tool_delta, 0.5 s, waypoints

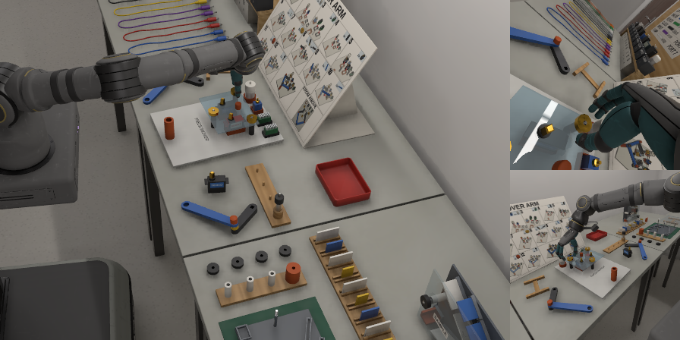R -5 1064 1355, 0 100 0, -8 0 100, 35, tips 12 15 104, 18 63 105, 3 63 105. Camera 1134, 3 71 71, 100 -4 0

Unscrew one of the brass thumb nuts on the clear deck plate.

R501499499501500596500t500499500
